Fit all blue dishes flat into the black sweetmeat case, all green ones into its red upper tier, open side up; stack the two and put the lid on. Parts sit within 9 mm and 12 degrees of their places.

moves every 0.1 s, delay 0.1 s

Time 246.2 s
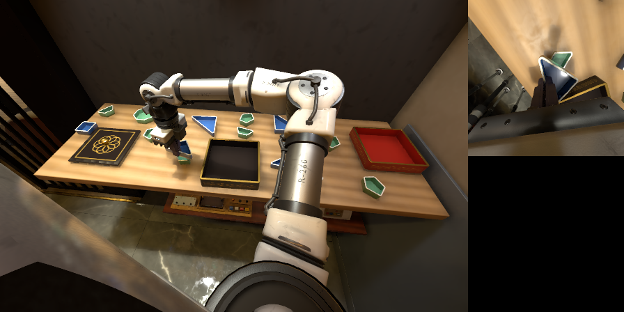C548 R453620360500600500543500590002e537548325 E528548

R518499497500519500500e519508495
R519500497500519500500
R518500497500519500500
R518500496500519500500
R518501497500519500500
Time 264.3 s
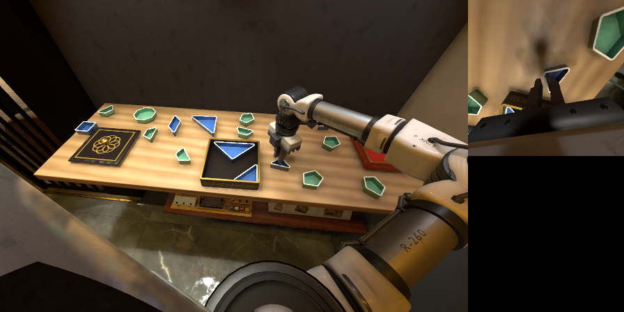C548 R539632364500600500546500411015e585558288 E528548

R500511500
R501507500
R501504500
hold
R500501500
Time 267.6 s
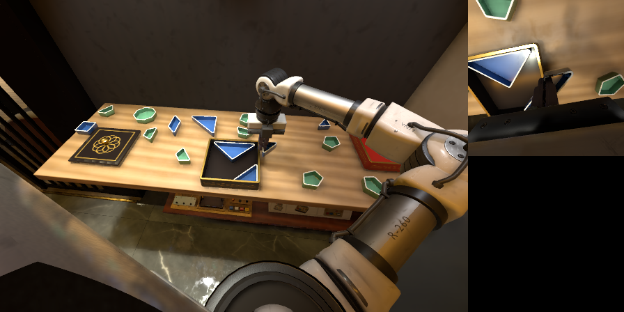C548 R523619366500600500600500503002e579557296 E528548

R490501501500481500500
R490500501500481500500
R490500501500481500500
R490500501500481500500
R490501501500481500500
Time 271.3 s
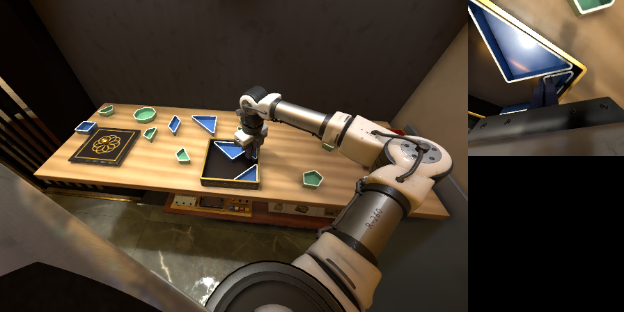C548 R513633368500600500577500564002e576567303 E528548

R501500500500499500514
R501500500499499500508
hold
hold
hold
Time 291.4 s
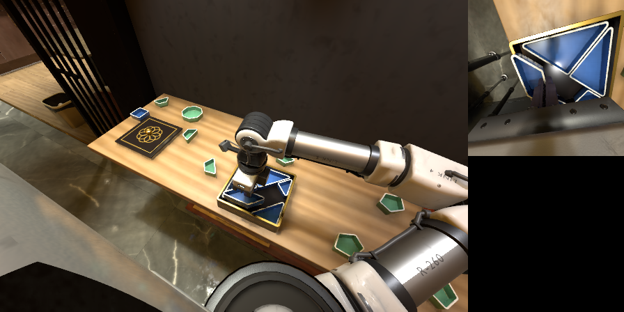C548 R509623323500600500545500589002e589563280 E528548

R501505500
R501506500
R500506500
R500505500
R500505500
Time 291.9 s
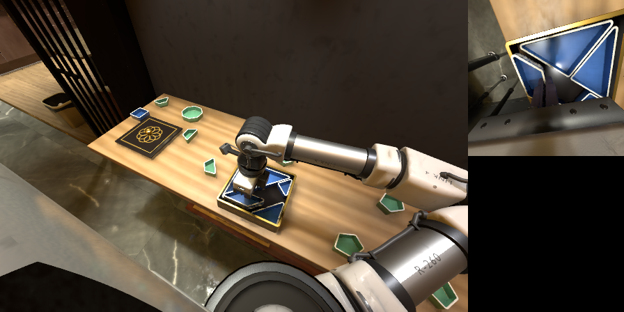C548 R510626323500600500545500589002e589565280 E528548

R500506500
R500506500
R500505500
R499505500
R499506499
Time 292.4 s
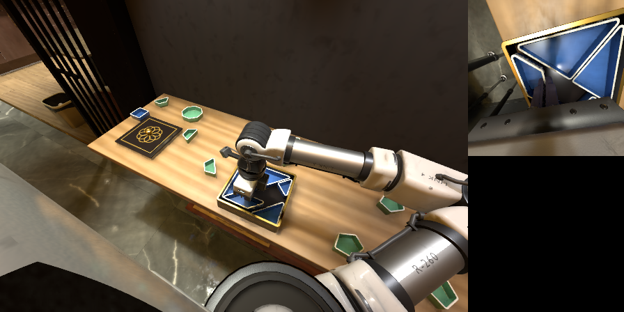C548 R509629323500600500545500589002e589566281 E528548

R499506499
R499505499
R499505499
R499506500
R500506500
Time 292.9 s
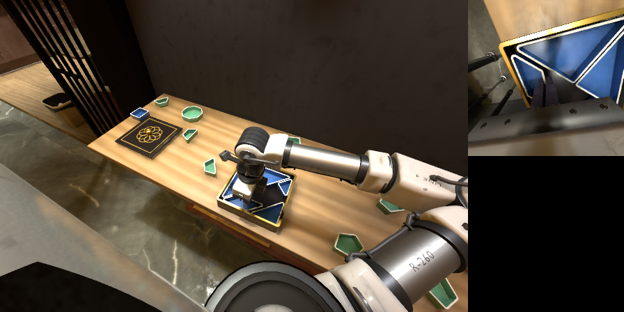C548 R509632323500600500545500589002e589567281 E528548

R500504500
R500500500
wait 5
R500500500500500500515
R500500500500500500508
hold
hold
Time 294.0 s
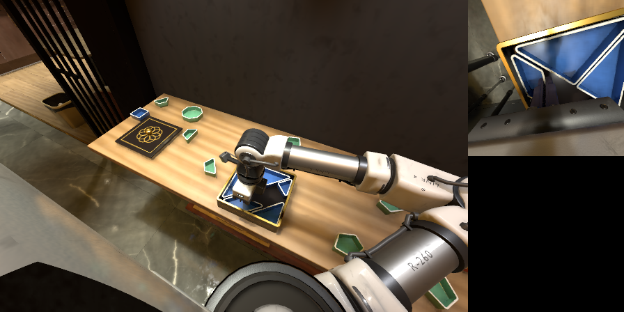C548 R509633323500600500545500589006e589568281 E528548

hold
hold
R499496499
R499490499
R500484500
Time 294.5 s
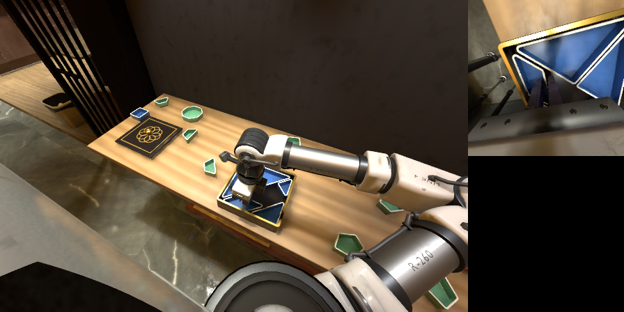C548 R509631323500600500545500589010e589567281 E528548

R505481501499500500504
R522484504499499500500
R540489507
R550495508500498500500
R552498509
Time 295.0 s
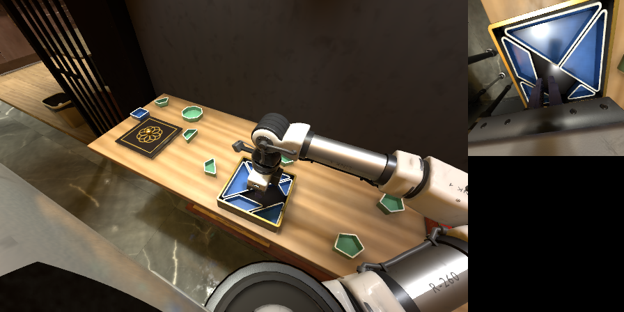C548 R523624325500600500543500590014e594565268 E528548

R551500510500498500500
R551501509500498500500
R551500508500498499500
R552499508500498499500
R552499508500498500500
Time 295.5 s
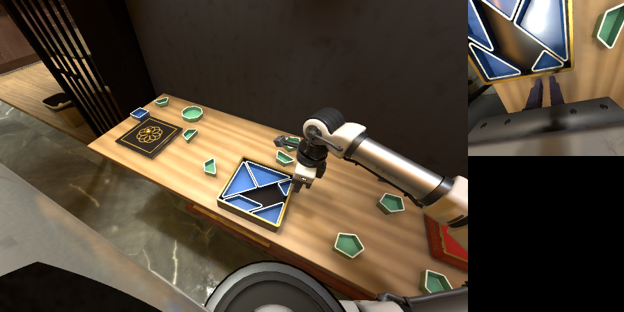C548 R551624330500600500540501592014e597568252 E528548

R551500508500498500500
R551499509500498499500
R552499509500498499500e501506492
R553499509
R553500509500498500500
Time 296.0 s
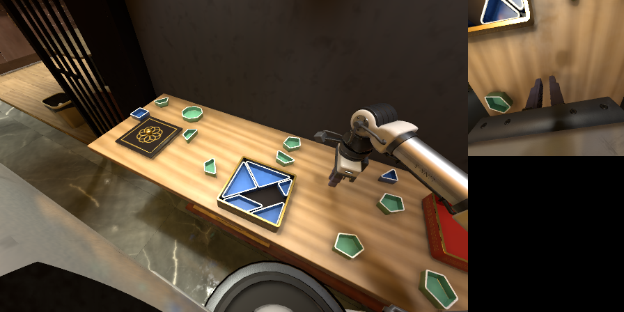C548 R580624334499600499537501593014e597570246 E528548

R553500508
R553500508500498499500
R552501509501498499500
R551501510501498499500
R551501509500498499500
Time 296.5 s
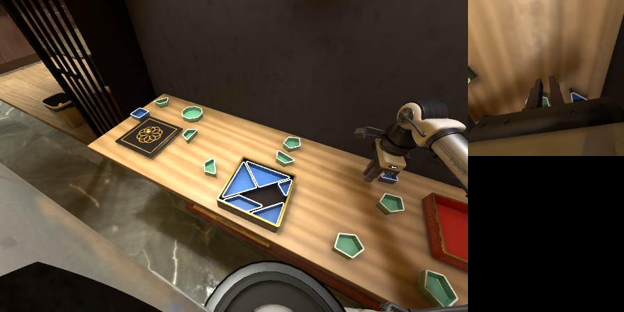C548 R609624339499600500533501594014e597571249 E528548

R549502509500498499500
R543504507
R535506506500499499500
R522508504
R511509503
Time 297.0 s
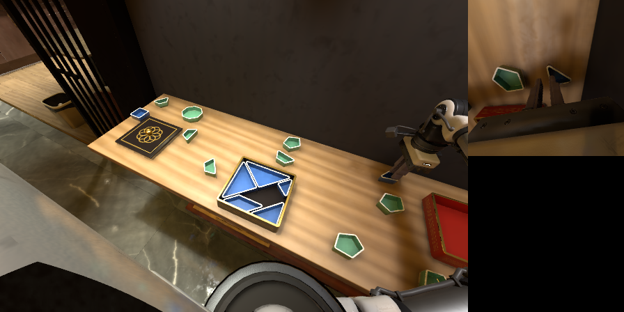C548 R629627342499600499531501595014e596572258 E528548

R505506502
hold
hold
hold
R499503500
R499508500
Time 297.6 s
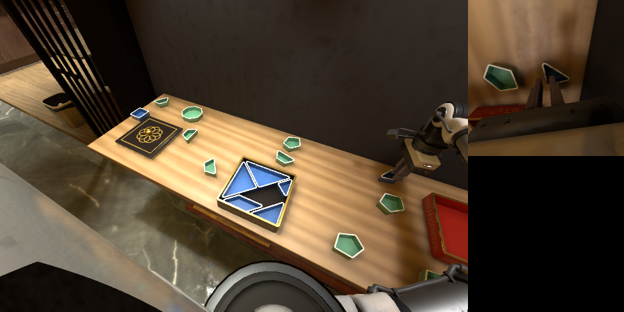C548 R631628342500600499531501595014e596573259 E528548

R500511500
R500512500
R500512499
R500511499
R500507500
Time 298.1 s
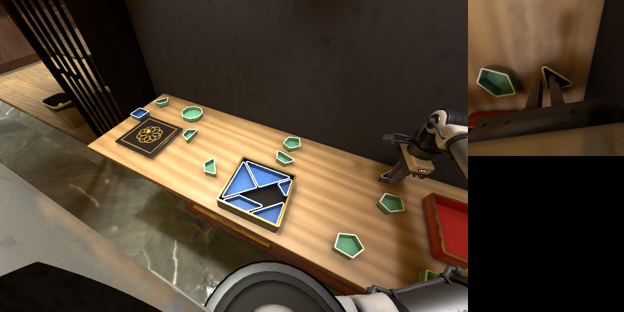C548 R631634342500600499531501595014e597576259 E528548

R500504501
hold
R500501500
R500500500501500501486
hold
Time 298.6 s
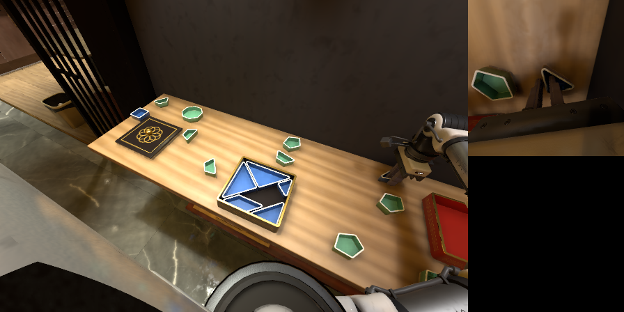C548 R631636342500600499531501595014e597577259 E528548

R500500499500500500500
hold
R500500500
hold
hold
hold
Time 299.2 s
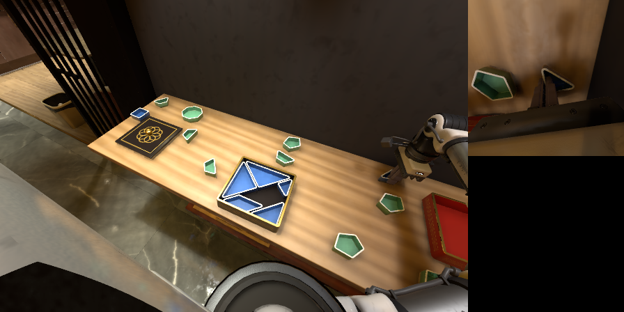C548 R631636342500600500531500595002e597577258 E528548

R500497500
R500491499
R497479499500499500500
R493469499500496500500
R484467498500491500500
R475472497500486500500
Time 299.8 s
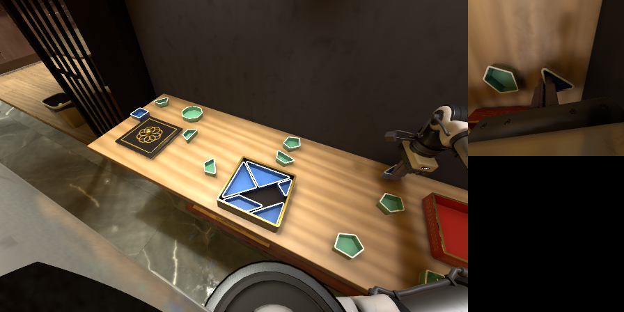C548 R628626342500600500527500596002e597571256 E528548

R469483497500483500500
R468493497500482501500
R468499496500482501500
R469500496500482501500
R468500496500481500500
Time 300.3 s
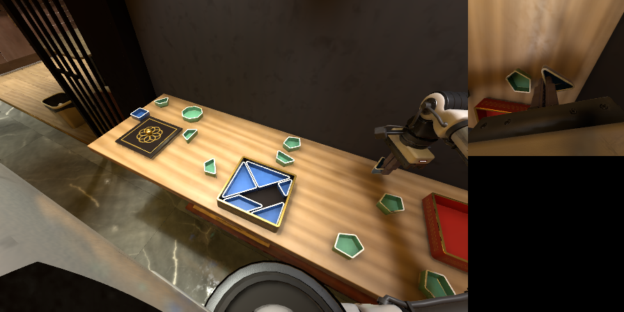C548 R612620340500600500495500600002e597568250 E528548

R468500496499481500500e500503494
R468500496499482501500e500504495
R467500496500482501500e501504495
R468499495500482500500
R468500494500482500500
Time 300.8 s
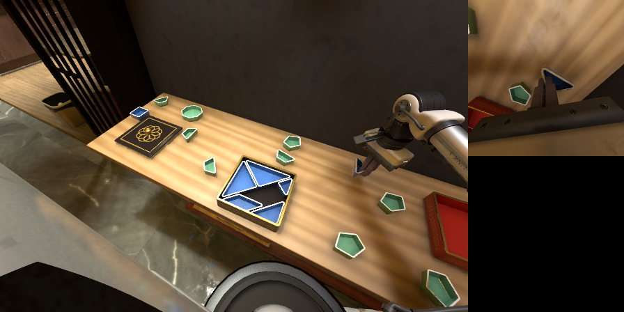C548 R594620337500600500460500592002e597570247 E528548

R468501495500482501500
R469499495500482501500
R469499495499482500500
R468500495500482500500
R468501495500482501500
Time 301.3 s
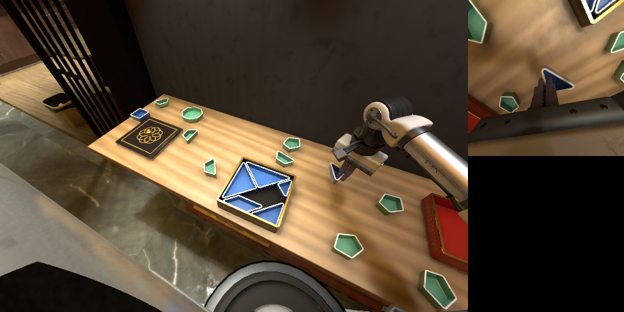C548 R577620335500600500432501573002e597571247 E528548

R469501495500482501500
R469500496500481500500
R468500497500481500500
R467499496500482500500
R467499495500482500500
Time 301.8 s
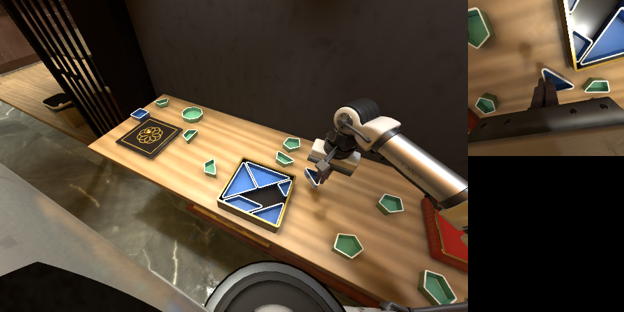C548 R560620332500600500411500545002e597571251 E528548

R468499495500482500500
R467499495499482501500
R468499495499482501500
R468500496500482500500
R469500496500482500500
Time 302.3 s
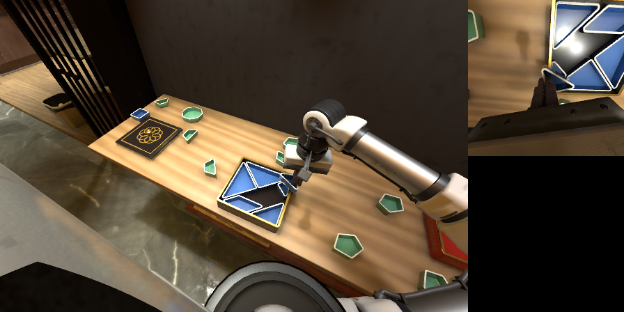C548 R542620329500600499401500512002e596571259 E528548

R470500496500482500500
R469500496500482501500
R469501495500482501500
R473502495500485500500
R478504496500488500500
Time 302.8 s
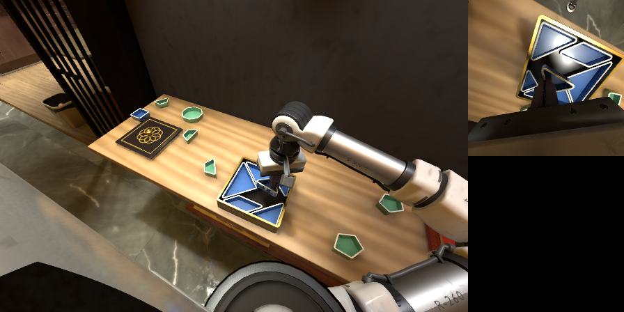C548 R525620327500600500402500479002e594571270 E528548

R485506498500492500500
R491507499500495501500
R496505500
R499502500500499500500
hold
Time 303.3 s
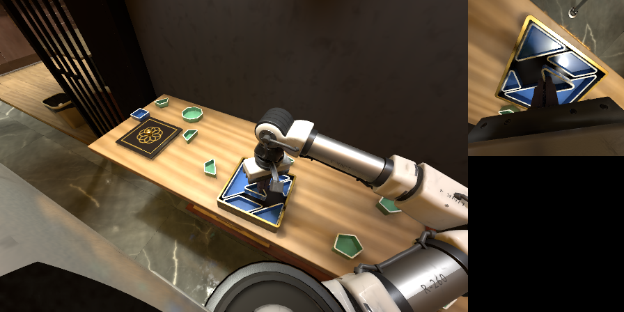C548 R519623326500600500405500468002e593572274 E528548

hold
R500500501
R501502501
R501504501
R501505501
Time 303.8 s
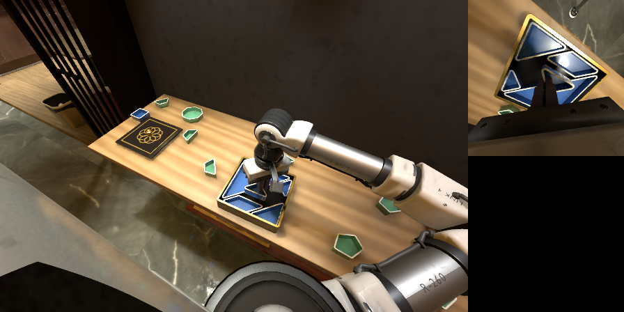C548 R520624327500600500405500468002e593572274 E528548

R500505500
R500505500
R500506500
R501506500
R501506500
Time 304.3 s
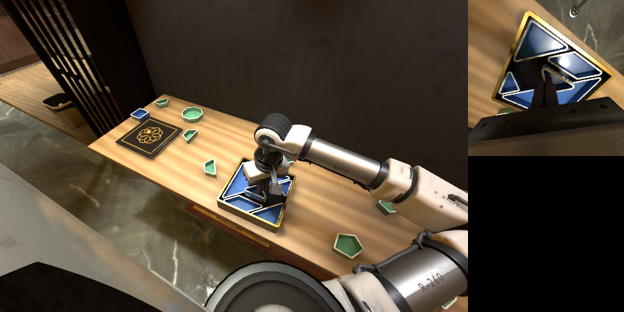C548 R520627327500600500405500468002e593574274 E528548

R500505500
R500505500
R499505500
R499506500
R499506500
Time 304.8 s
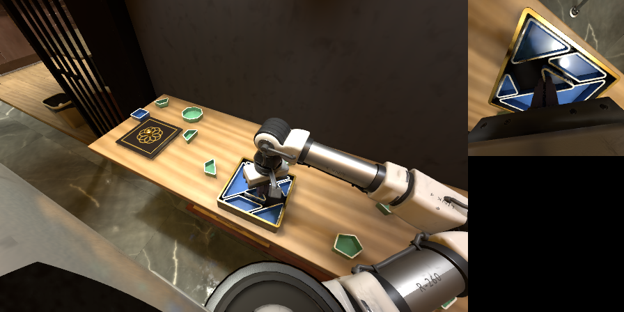C548 R520630327500600500405500468002e593575274 E528548

R498505499
R498505499
R499505499
R499505500
R499506500e500507501
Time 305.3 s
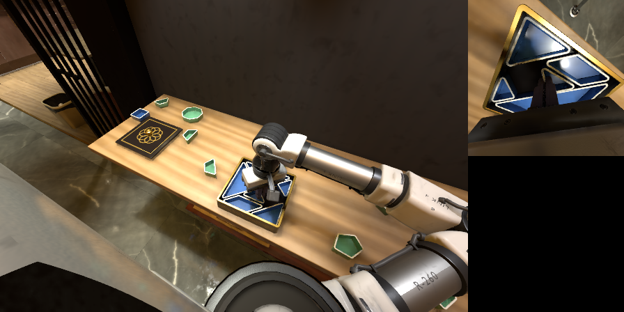C548 R519633326500600500405500468002e593577274 E528548

hold
R500501500
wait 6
R500501500500500500514
R500501500500500500508
hold
hold
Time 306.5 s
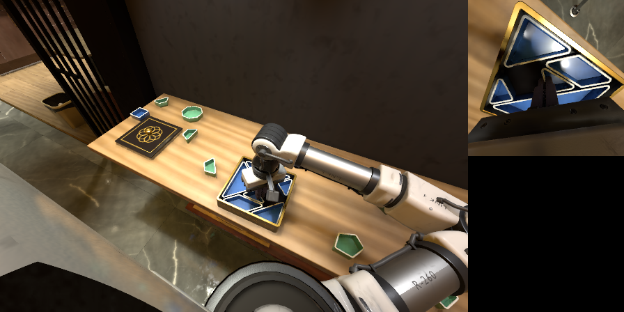C548 R519633326500600500405500468002e593577275 E528548

hold
hold
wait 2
R500493500
R499486500
R499481500
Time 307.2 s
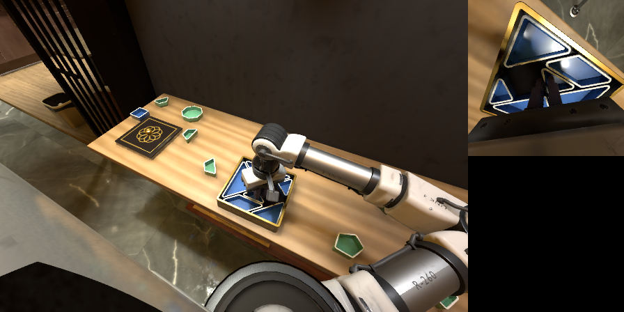C548 R519631326500600500405500468010e593576275 E528548

R499480500
R500484500
R500489500
R500494500
hold
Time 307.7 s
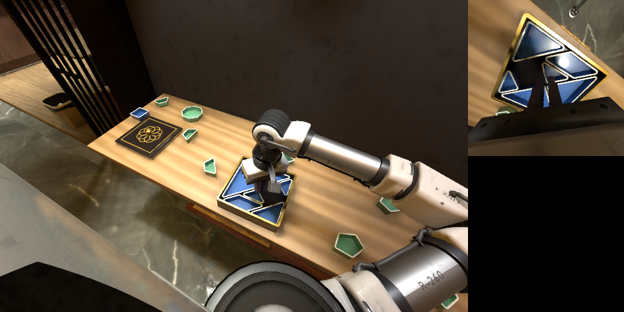C548 R518623326500600500405500468010e592572275 E528548

hold
hold
B500502500
B500506500
B500510500
B500514500
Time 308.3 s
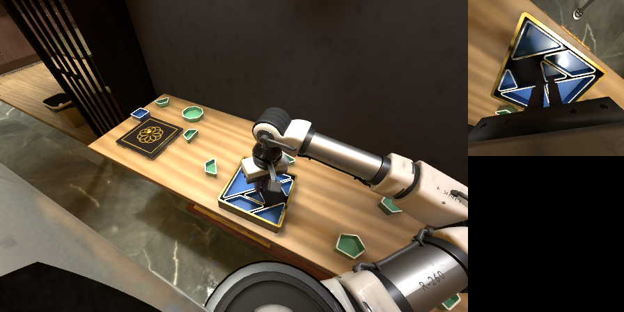C548 R518623326500600500405500468010e592572275 E528548

B500517500
B500521500
B500525500
B499528500
B499531500
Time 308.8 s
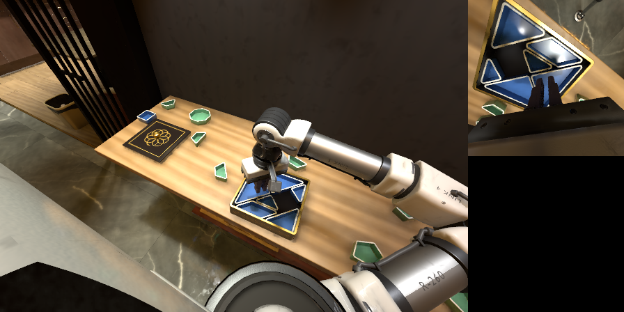C548 R518623326500600500405500468010e592572275 E528548

B500534501
B500536501
B500538500
B500540500
B500542500
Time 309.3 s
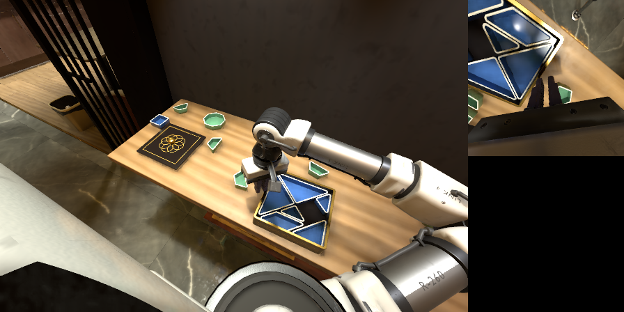C548 R518623326500600500405500468010e592572275 E528548

B499543500
B499544500
B500544501
B500544501
B500544500
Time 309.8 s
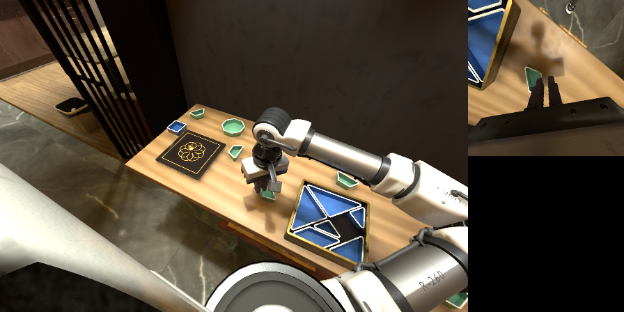C548 R518623326500600500405500468010e592572275 E528548

B499543500
B499542500
B500541500
B500539500
B500537500
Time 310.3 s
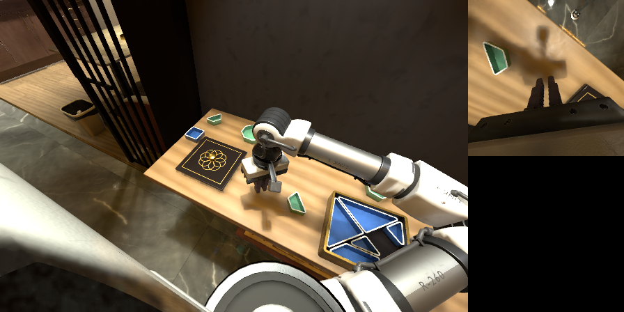C548 R518623326500600500405500468010e592572275 E528548

B500535500
B500532501
B499529501
B499526500
B500523500
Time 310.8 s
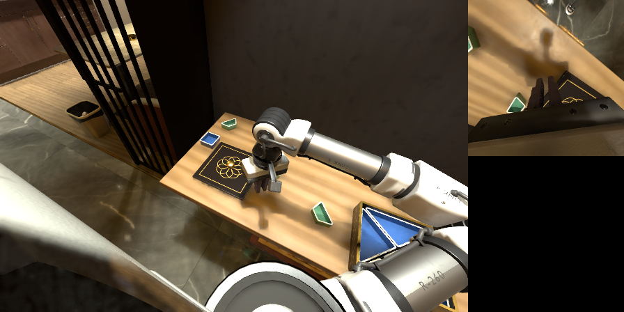C548 R518623326500600500405500468010e592572275 E528548

B500519500
B500515500
B500511500
B500507500
hold
